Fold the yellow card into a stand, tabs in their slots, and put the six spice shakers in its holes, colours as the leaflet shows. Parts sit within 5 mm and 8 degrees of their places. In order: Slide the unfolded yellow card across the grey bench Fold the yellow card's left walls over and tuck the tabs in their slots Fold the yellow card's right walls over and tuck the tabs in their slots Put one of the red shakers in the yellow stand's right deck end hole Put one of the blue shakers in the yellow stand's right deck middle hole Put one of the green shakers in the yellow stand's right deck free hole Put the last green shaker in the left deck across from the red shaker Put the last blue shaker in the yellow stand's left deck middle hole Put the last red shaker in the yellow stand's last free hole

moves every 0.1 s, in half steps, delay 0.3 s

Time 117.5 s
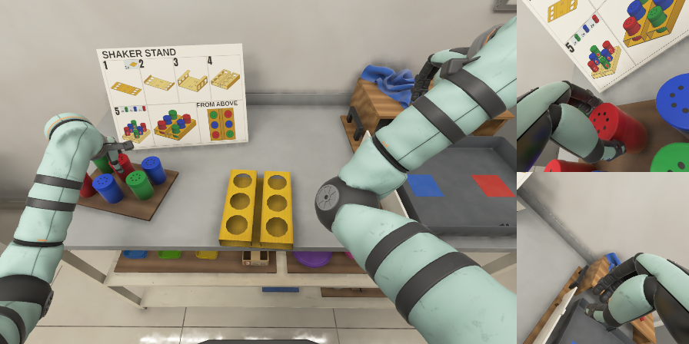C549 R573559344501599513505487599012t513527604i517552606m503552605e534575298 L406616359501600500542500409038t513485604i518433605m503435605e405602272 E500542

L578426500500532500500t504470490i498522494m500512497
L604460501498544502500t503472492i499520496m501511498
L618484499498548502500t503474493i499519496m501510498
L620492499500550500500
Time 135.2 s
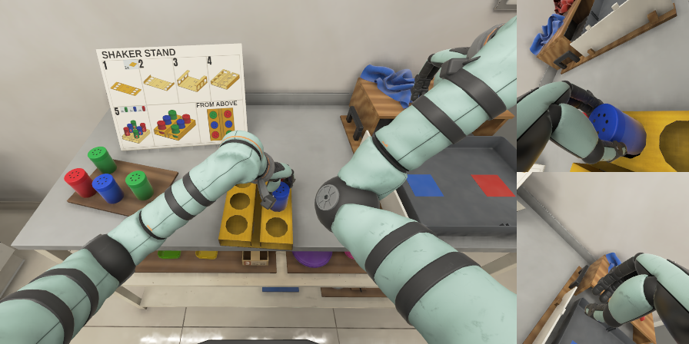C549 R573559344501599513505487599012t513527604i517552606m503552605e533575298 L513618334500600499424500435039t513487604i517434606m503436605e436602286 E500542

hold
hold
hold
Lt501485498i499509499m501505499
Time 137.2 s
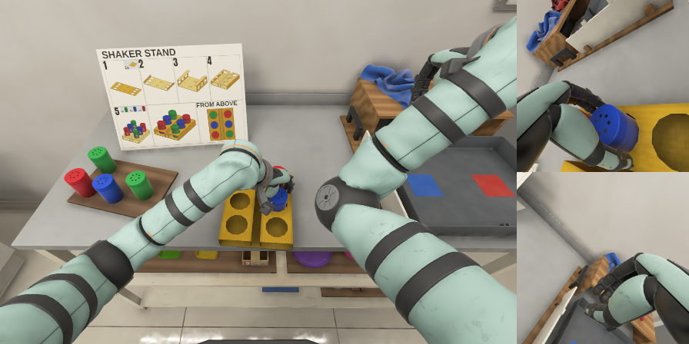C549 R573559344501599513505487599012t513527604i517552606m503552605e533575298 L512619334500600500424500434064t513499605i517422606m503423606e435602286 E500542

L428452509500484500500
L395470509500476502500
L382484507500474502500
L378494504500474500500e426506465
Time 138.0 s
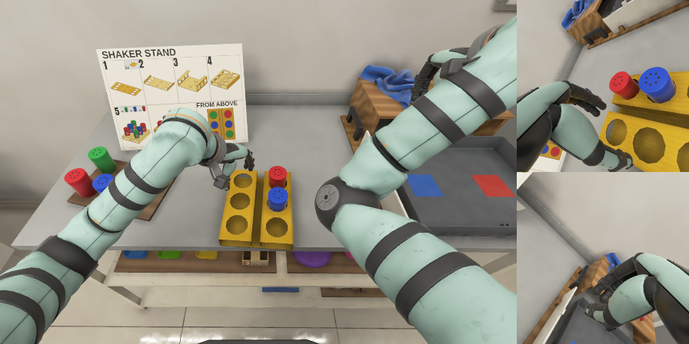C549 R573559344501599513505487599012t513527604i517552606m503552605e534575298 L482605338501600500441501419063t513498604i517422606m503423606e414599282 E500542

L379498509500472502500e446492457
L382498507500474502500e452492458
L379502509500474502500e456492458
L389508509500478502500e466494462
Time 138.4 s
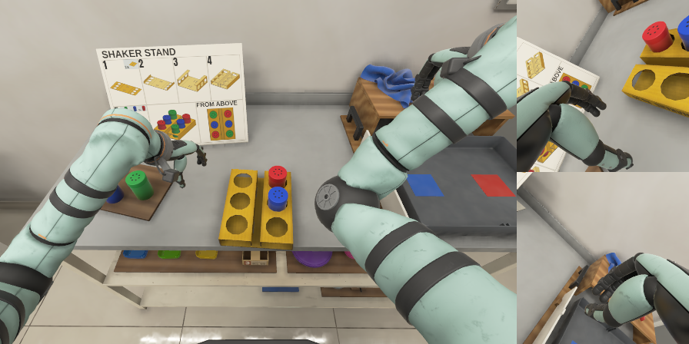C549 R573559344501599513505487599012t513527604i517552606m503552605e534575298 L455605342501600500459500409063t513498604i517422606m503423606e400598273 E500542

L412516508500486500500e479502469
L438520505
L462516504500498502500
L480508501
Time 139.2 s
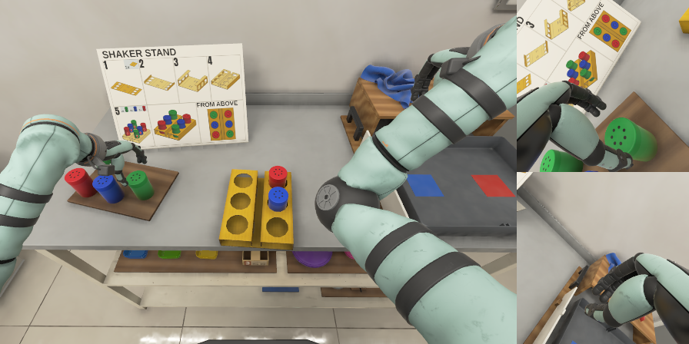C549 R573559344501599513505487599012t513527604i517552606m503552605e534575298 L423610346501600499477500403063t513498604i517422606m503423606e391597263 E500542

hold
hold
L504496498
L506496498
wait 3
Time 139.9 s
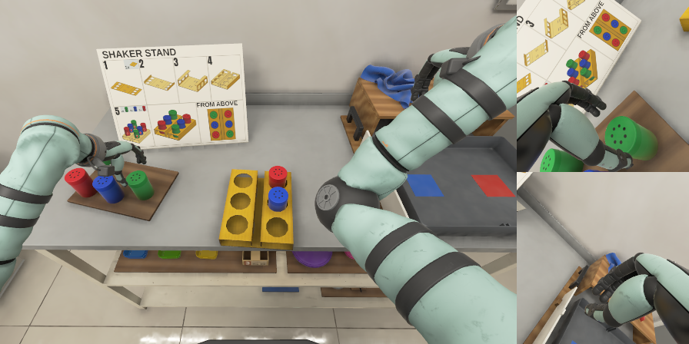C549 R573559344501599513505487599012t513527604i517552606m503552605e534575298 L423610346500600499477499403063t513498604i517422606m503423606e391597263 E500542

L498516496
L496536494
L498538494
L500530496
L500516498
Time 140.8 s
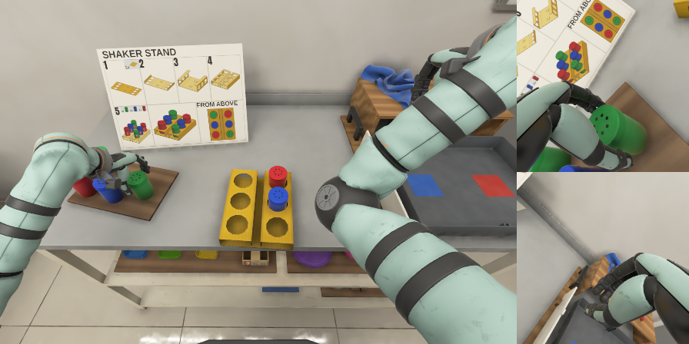C549 R573559344501599513505487599012t513527604i517552606m503552605e534575298 L422619346500600499477499403063t513498604i517422606m503423606e393601259 E500542

Lt500489500i500509499m500511499
Lt500488500i500510500m500512500
Lt500489500i500512500m500512500
Lt500496500i500504500m500501500
Lt501480496i500512498m500505498
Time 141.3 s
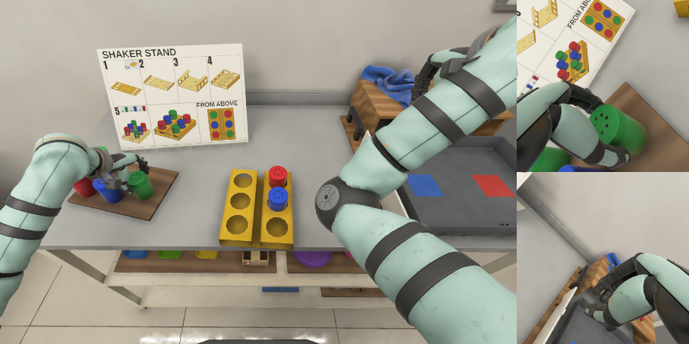C549 R573559344501599513505487599012t513527604i517552606m503552605e534575298 L422619346500600499477499403046t513490605i517430605m503432605e393601259 E500542

Lt503464489i500521495m501510497
Lt504458484i499527493m501514496
L502488498t504460484i499527492
L500472498t505458482i499531490m500517495
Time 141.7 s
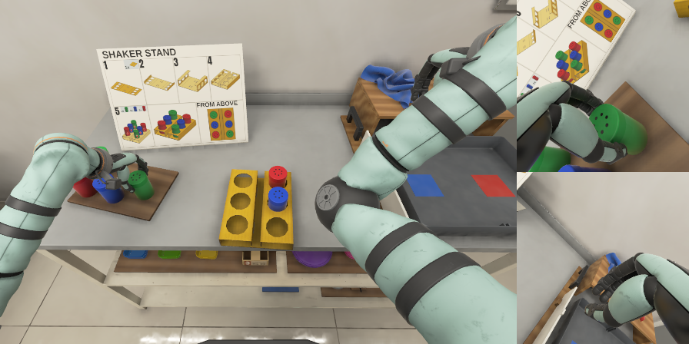C549 R573559344501599513505487599012t513527604i517552606m503552605e534575298 L422619346500600499477499403040t512486604i518433605m503434605e393601259 E500542

L502452498
L504434498t505460483i498529491e491476524
L518422493500504500500t505464486i497526492m501514496
L545414488500510500500t504468489i498524494m501513497
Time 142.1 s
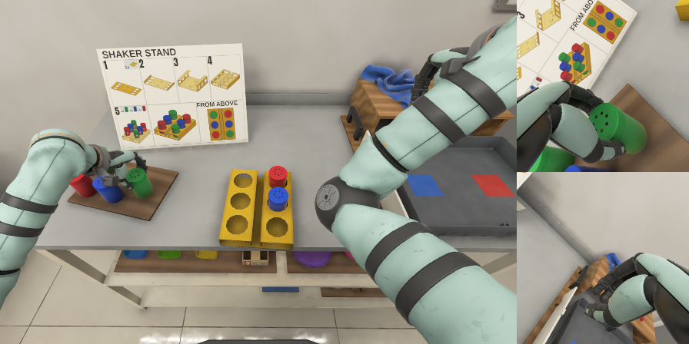C549 R573559344501599513505487599012t513527604i517552606m503552605e534575298 L422614346500600500477500403038t512485604i520434605m503435605e391598261 E500542

L571430479500518500500t503470491i500522495m501512497
L591462470500526500500t502472492i500521496m501510498e513490531
L608484465500532500500t502473493i499520496e525506529
L616492463500532500500t502474493i499519496e532506536
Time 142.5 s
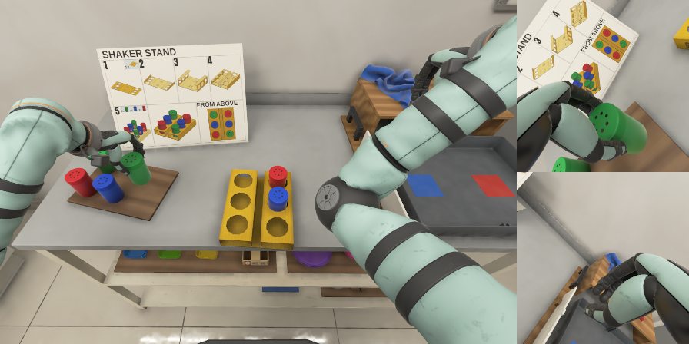C549 R573559344501599513505487599012t513527604i517552606m503552605e534575298 L430598343500600500470500405039t513486605i518433605m503435605e389591267 E500542

L618496465500532498500e538506538
L618500467498532498500e546510540
L618500469498532498500t502470491i499521495m501511497e552510544
L617498471500534500500t502468490i499523495e558508545
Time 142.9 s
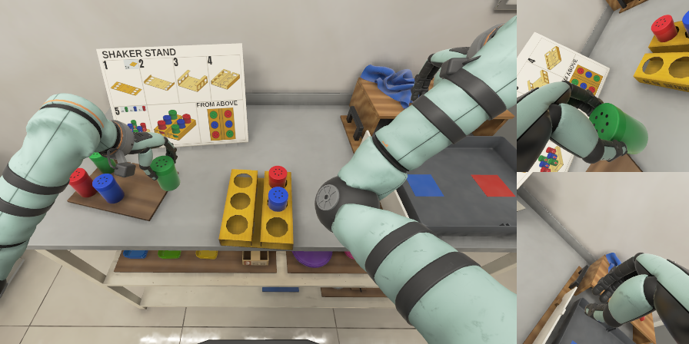C549 R573559344501599513505487599012t513527604i517552606m503552605e534575298 L454597335500600500449500414039t513486605i518433605m503435605e396592274 E500542

L617498471500532500500e566508545
L620500467500530498500m501512497e572510539
L618504465500526498500e576510536
L614504465500518498500e577508532
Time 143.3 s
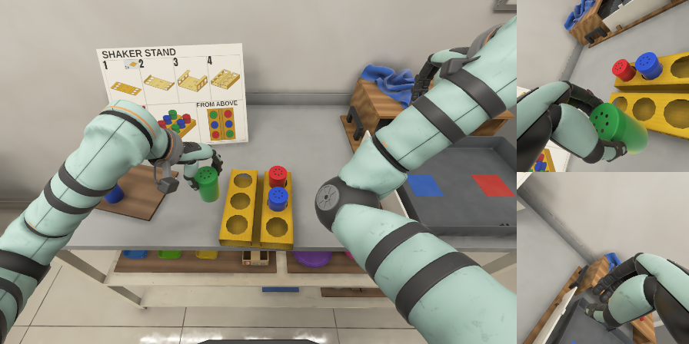C549 R573559344501599513505487599012t513527604i517552606m503552605e534575298 L479597328499600500430499429039t513486604i518434605m503435605e408593283 E500542

L602506469500512498500e573508523
L583506474e563508515
L561506481t502470491i499522495m501511497e548508508
L541504488e534506504
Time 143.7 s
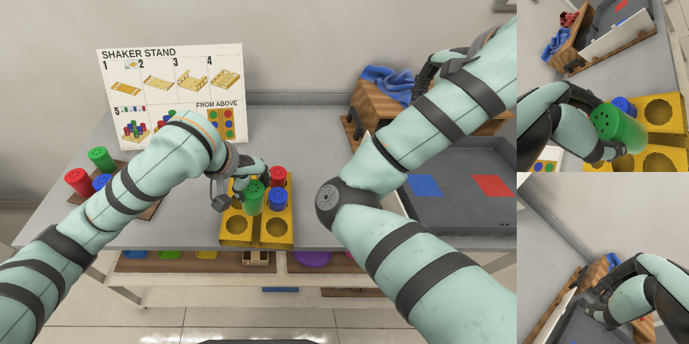C549 R573559344501599513505487599012t513527604i517552606m503552605e533575298 L502599320499600500420499440039t513486604i518434606m503436605e425595290 E500542

L522502493
L508500496
hold
L500496498
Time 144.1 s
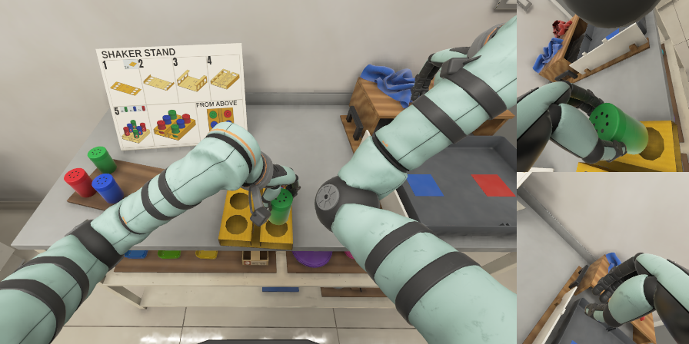C549 R573559344501599513505487599012t513527604i517552606m503552605e533575298 L512600317500600500420500440039t513486604i519434606m504436605e432595291 E500542

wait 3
L498498498
L496498498
hold
hold
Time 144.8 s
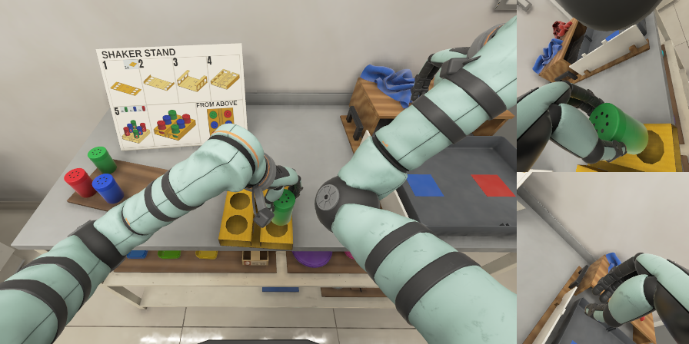C549 R573559344501599513505487599012t513527604i517552606m503552605e533575298 L512600317500600500420500440039t513486604i519434606m504436605e432596291 E500542

hold
L498516496
L498536494
L496542494
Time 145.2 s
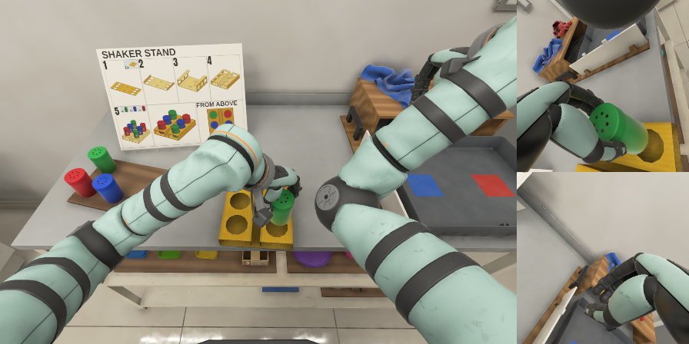C549 R573559344501599513505487599012t513527604i517552606m503552605e534575298 L512600317500600500420500440039t513486604i519434606m504436605e432596291 E500542

L496544498
L498546500t504470491i498521495
L500544502
L500538502
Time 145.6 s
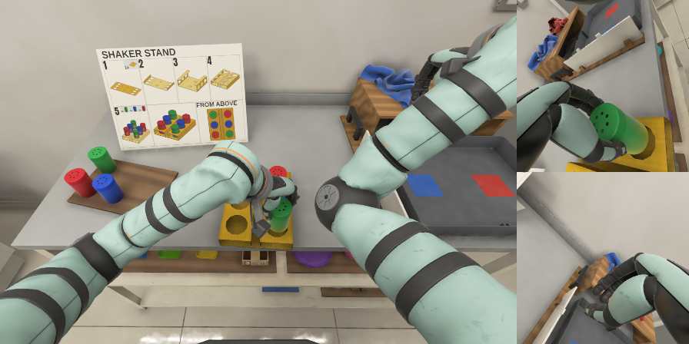C549 R573559344501599513505487599012t513527604i517552606m503552605e533575298 L511610317500600500420500440039t513486604i519434606m504436605e431601285 E500542

L500530500e501518480
L500520498
L500512496
hold
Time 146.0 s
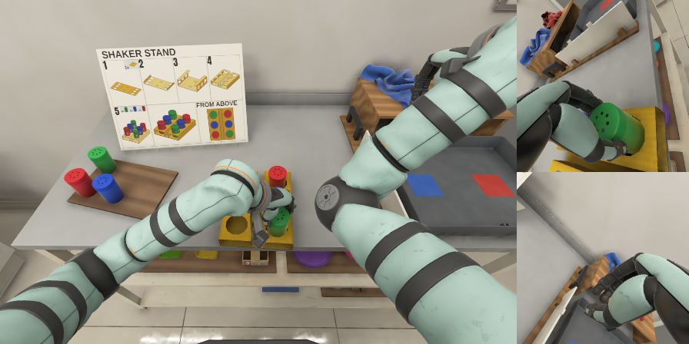C549 R573559344501599513505487599012t513527604i517552606m503552605e534575298 L511619318500600500420500440039t514486605i518434605m504436605e430606281 E500542

L498500498t501469491i499522495
hold
hold
Lt501476494i499517497m500508498
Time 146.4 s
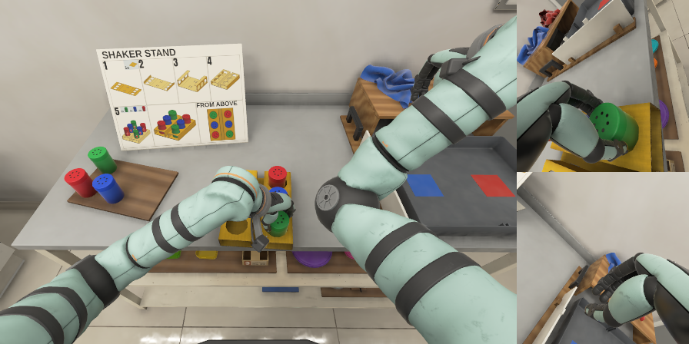C549 R573559344501599513505487599012t513527604i517552606m503552605e534575298 L511621318500600500420500440039t514486605i517434605m504436605e430607280 E500542

Lt500492499i500506499m500503499
Lt500501500i500499500m500499500
Lt500501500i500499500
Lt500501500i500498500m501498500
Lt500501500i500498500m500497500
Lt500506500i500494500m500494500
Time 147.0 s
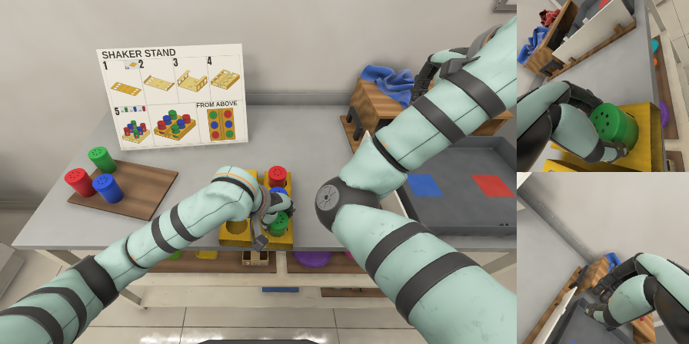C549 R573559344501599513505487599012t513527604i517552606m503552605e534575298 L511621318500600500420500440043t514489605i518432605m503435605e430607280 E500542

Lt499511499i500490500m500490500
Lt499510500m500491500
Lt499505500i500496500
L500494498i500501500
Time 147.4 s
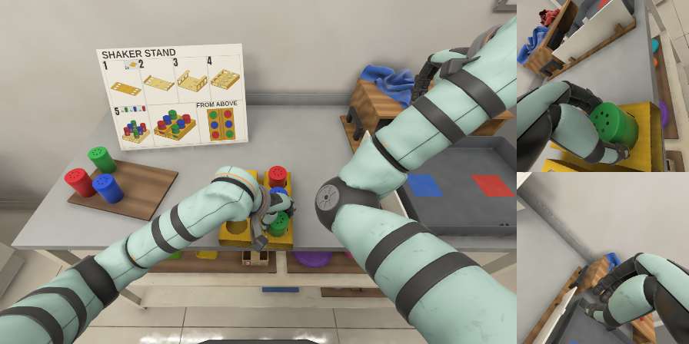C549 R573559344501599513505487599012t513527604i517552606m503552605e534575298 L511621318500600500420500440054t514494605i518426606m503428605e430607279 E500542

L500480498i500501500
L500464498
L496444500
L484432503500498500500
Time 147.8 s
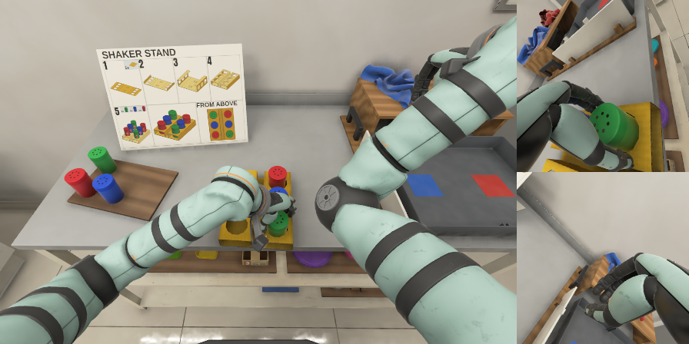C549 R573559344501599513505487599012t513527604i517552606m503552605e534575298 L511620318500600500420500440064t513499605i518423606m503423605e430606280 E500542

L449444514500488500500
L413464524500478500500e444484495
L390482533500472500500e433494479
L382494541500470500500e429496471
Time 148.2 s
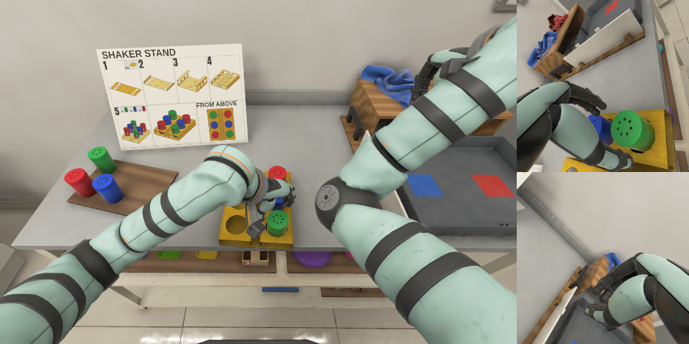C549 R573559344501599513505487599012t513527604i517552606m503552605e533575298 L506608320500600500422500437064t513499605i518423606m503423605e426600285 E500542

L380498543500470502500e431494467
L380498541500468502500e437490467
L380498539500468502500e442490465
L380498539500470500500e448490466
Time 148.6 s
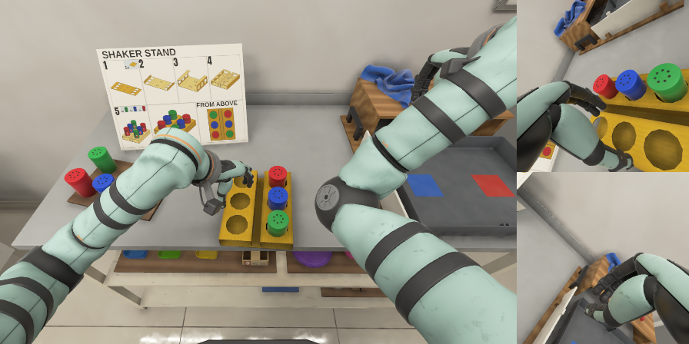C549 R573559344501599513505487599012t513527604i517552606m503552605e534575298 L482606329501600500438500422064t513499605i518423606m503423605e411599280 E500542

L382498541500470500500e455490470
L386500543500470502500e465488476
L388498543500470502500e473486483
L388496543502468502500e477486487
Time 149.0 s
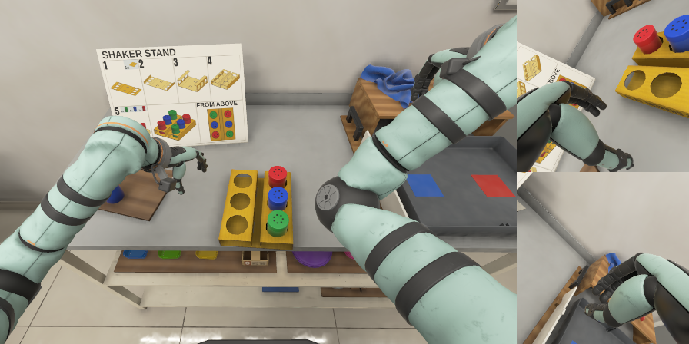C549 R573558344501599513505487599012t513527604i517552606m503552605e534575298 L456606339501600500457500410064t513499605i518423606m503423605e399597273 E500542

L386496545502468502500e480486493
L382496545500470502500e484484497
L378498538500470502500
L376498534502468502500
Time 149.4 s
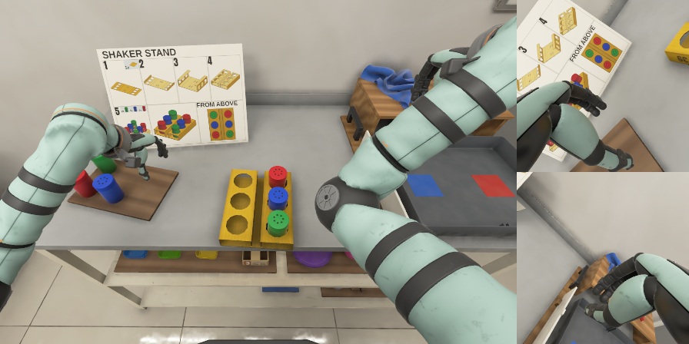C549 R573559344501599513505487599012t513527604i517552606m503552605e534575298 L431605351501600500479500402064t513499605i518423606m503423605e393593270 E500542

L378502534502470502500
L384506537502472502500
L406512534502480502500
L431518527500488502500
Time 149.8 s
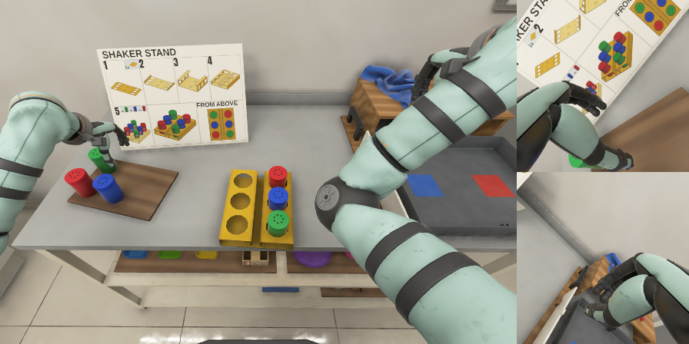C549 R573559344501599513505487599012t513527604i517552606m503552605e534575298 L404606360501600499502499400064t513499605i518423606m503423605e390589270 E500542

L455516518
L476512509502498504500
L492506502
L500500498
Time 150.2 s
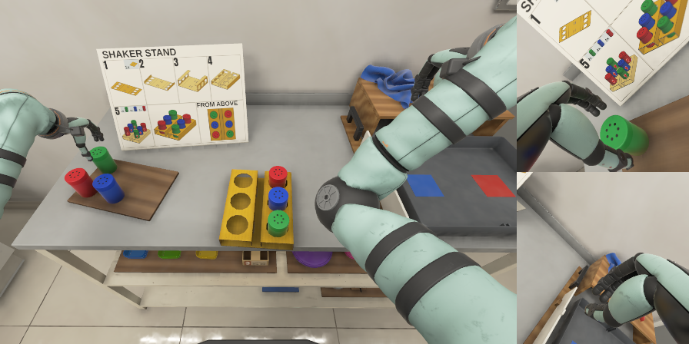C549 R573559344501599513505487599012t513527604i517552606m503552605e534575298 L388610367502600499512499401064t513499605i518423606m503423605e390585273 E500542

hold
hold
hold
hold
L504496500
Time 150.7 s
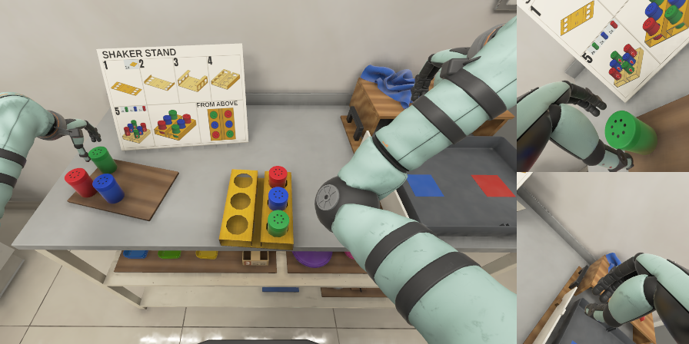C549 R573559344501599513505487599012t513527604i517552606m503552605e534575298 L387611368500600500512500401064t513499605i518423606m503423605e390586274 E500542

hold
L504496498
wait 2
L504514500
L506532502
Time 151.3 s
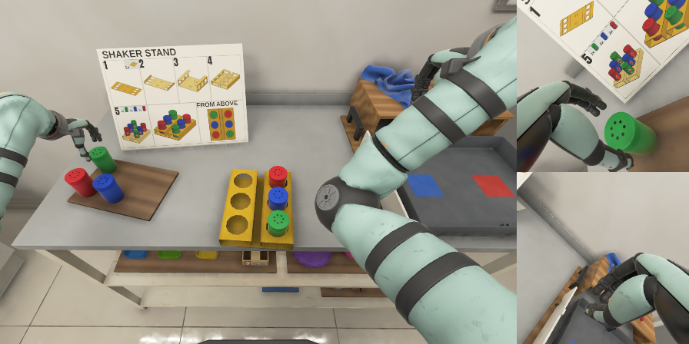C549 R573559344501599513505487599012t513527604i517552606m503552605e534575298 L387611368500600500512500401064t513499605i518423606m503423605e391586274 E500542

L504536502
L502528502
L502514500
hold
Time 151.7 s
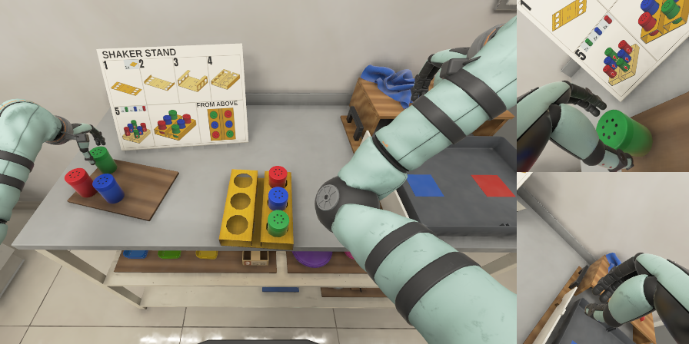C549 R573559344501599513505487599012t513527604i517552606m503552605e534575298 L387617369500600500512500401064t513499605i518423606m503423605e392588274 E500542

hold
hold
Lt500495500i500504500m500506500
Lt500489500i500510500m500511500
Lt500489500i500511500m500512500
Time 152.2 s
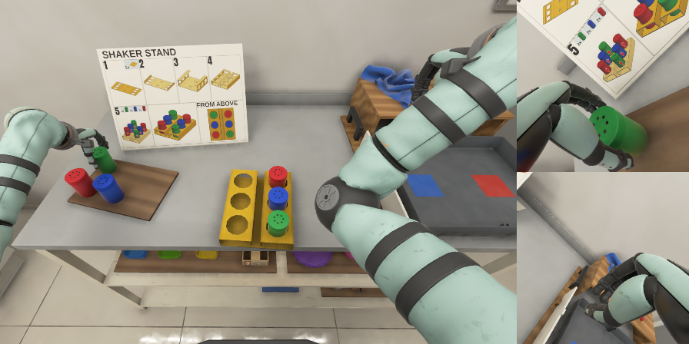C549 R573559344501599513505487599012t513527604i517552606m503552605e534575298 L387619369500600500512500401064t513499605i518423606m503423605e392588274 E500542

Lt500489500i500511500m500511500
Lt500491500i500505500m500505500
Lt500495499i500504499m500502499
Lt501477495i499514497m500507498
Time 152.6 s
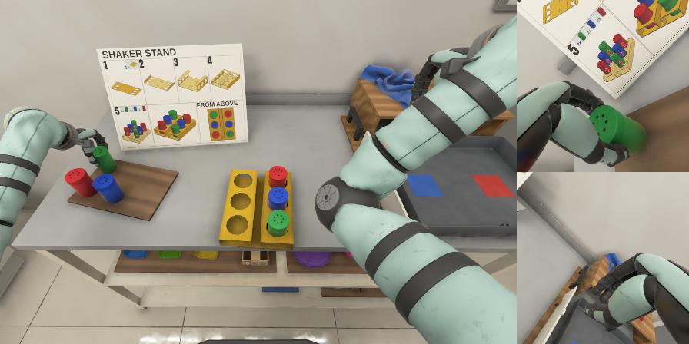C549 R573559344501599513505487599012t513527604i517552606m503552605e534575298 L387619369500600500512500401043t513489605i518433606m503434606e392588274 E500542

Lt503463488i499525493m500513496
L502488496t504458484i499528491m500515495
L502470496t505458483i499530490m501518495
L502448496
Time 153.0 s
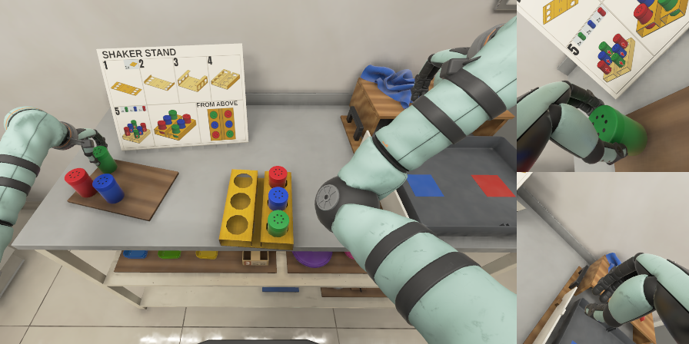C549 R573559344501599513505487599012t513527604i517552606m503552605e534575298 L387619369500600500512500401040t512487604i518435605m503435605e392588274 E500542

L504428496
L522416493500506500500t503462486i501528492m501516495
L554410490500518500500t502466489i501524494m501514496
L585426490500528500500t501470491i500521495m501512496
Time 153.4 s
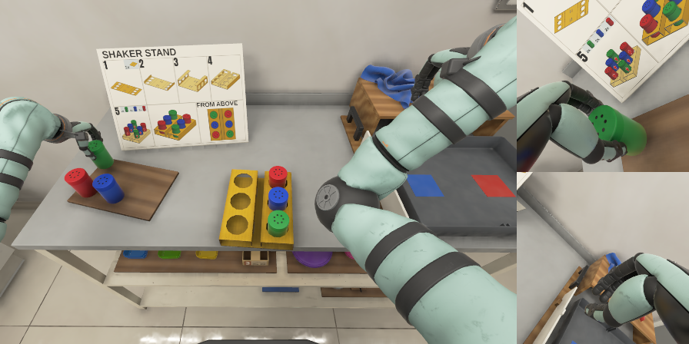C549 R573559344501599513505487599012t513527604i517552606m503552605e534575298 L388610369500600500512500401039t514487605i516435605m503436605e391585275 E500542

L609458489500538500500t501475493i498518496m501511497
L623484488498544498500t500478495i499516497m501510498e525516519
L627496484498544498500t500479496i499515497m501509498e531520519
L627500482498544500500t501477495i499516497e531518519
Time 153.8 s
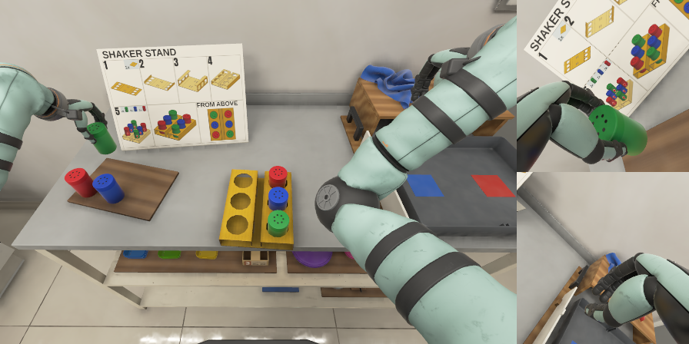C549 R573559344501599513505487599012t513527604i517552606m503552605e534575298 L404596366499600501493501400039t513487604i518435605m503436605e391582277 E500542

L629500480500544498500t502474494i499517496m501510497e533514522
L629504478500544498500t503470492i499519496m501511497e539516526
L629504480498544498500t503465489i499522494m501513496e545514528
L631504484498544498500t504463488i499524493m500514496e552510534
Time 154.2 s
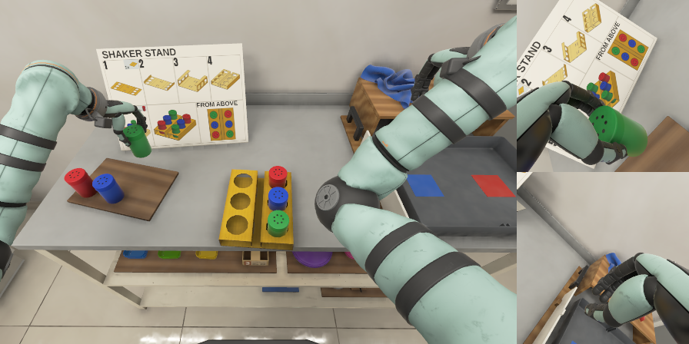C549 R573559344501599513505487599012t513527604i517552606m503552605e534575298 L431596362500600500461500408040t512488604i518436605m503436606e397586280 E500542

L633502486500542498500e560506537
L633504486500536500500t504464488i498523493e564508537
L629508484500526500500t504466490i498522494m501513496e567510531
L615512481500516498500t504468491i498521495m501512496
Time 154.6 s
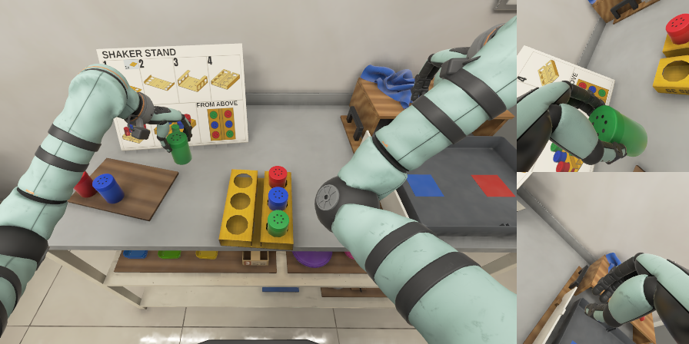C549 R573559344501599513505487599012t513527604i517552606m503552605e534575298 L458597357500600500434500425039t512488604i519436605m503436606e408588287 E500542

L595508482t503470492i499519495
L571506485t503472493i499518496m501511497
L546502490t502473493i500517496m501510497
L524500495t502474494
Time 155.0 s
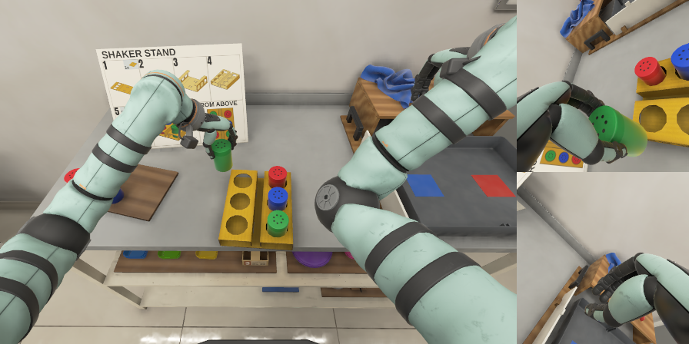C549 R573559344501599513505487599012t513527604i517552606m503552605e533575298 L483600353500600500424500435039t513488604i518436605m503436605e421590292 E500542

L508498496i499517496
Lt502473493
hold
L500496498t502470492i499519495m501511497
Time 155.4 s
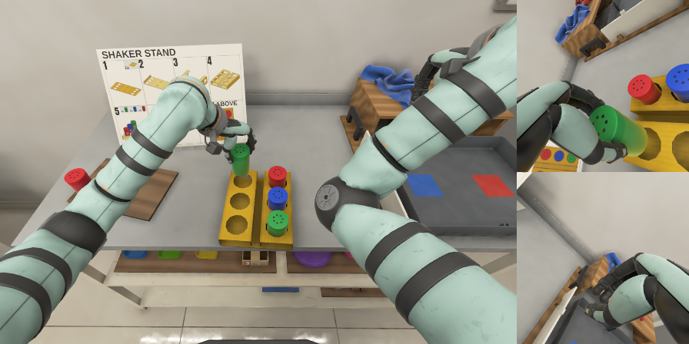C549 R573559344501599513505487599012t513527604i517552606m503552605e534575298 L490601352500600500424500435040t513488604i518436605m503436605e424590293 E500542

Lt502468491i499520495m501512497
Li499521495
L498498498
Li499520495
hold
Lt503470492
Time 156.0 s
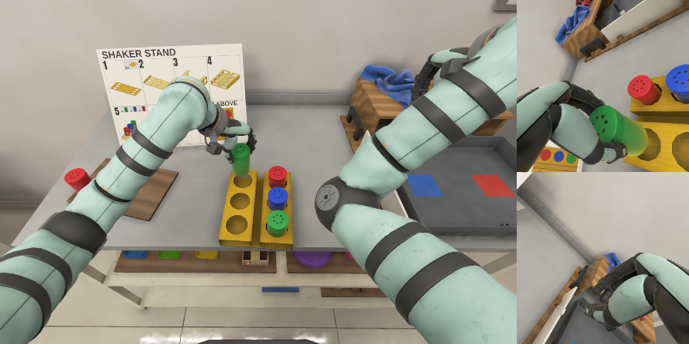C549 R573559344501599513505487599012t513527604i517552606m503552605e534575298 L490601352500600500424500435039t513488604i518436605m503436606e424590293 E500542

hold
L500498498
L500512500
L502528500t503471492i499519495m500511496
L504540500
L506544500
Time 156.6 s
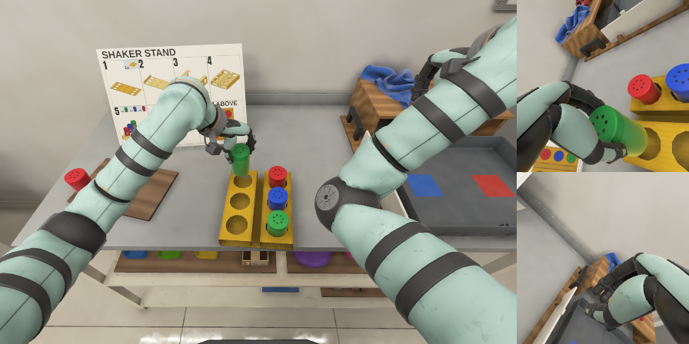C549 R573559344501599513505487599012t513527604i517552606m503552605e534575298 L489601352500600500424500435039t513488604i518436606m504436606e424591292 E500542

L504548500e513526485
L502546500t503469491i498520495m501511497e513526485
L500538498
L498528498
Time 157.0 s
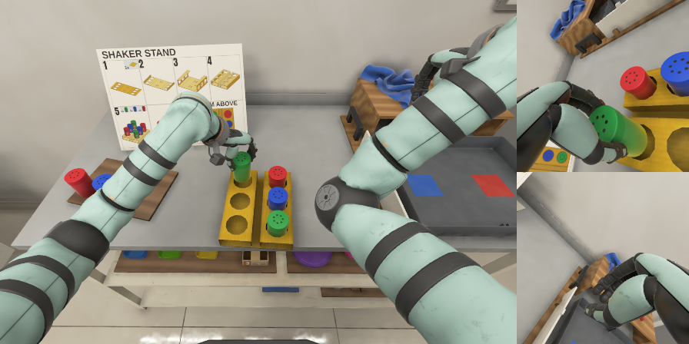C549 R573559344501599513505487599012t513527604i517552606m503552605e534575298 L490611353500600500424500435039t513488604i519436605m503436605e426596289 E500542

L498518498
L500510496
L500504496
hold
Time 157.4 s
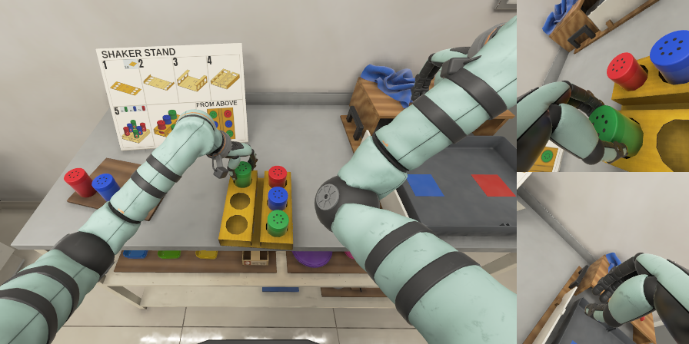C549 R573558344501599513505487599012t513527604i517552606m503552605e533575298 L490619353500600500424500435039t513488604i517436605m503436605e426599286 E500542

hold
Lt501476495i500515497m501509498
Lt500492499i500505499m500503499
Lt500501500i500499500m500499500
Lt500501500i499499500m500499500
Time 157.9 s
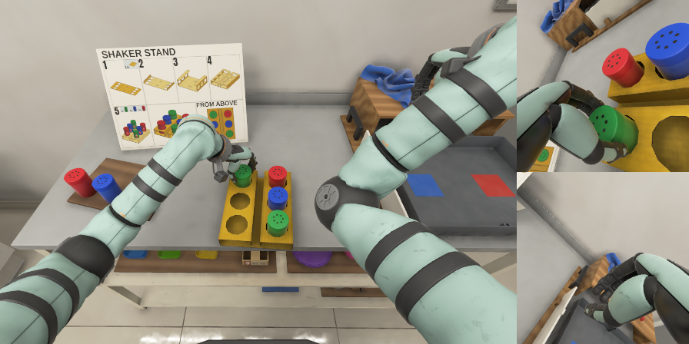C549 R573559344501599513505487599012t513527604i517552606m503552605e533575298 L490621353500600500424500435039t513488604i517436605m503436605e426600286 E500542

Lt500501500i499498500m500498500
Lt500501500i500498500m500498500
Lt500505500i500495500m500494500
Lt500509500i500490500m500490500
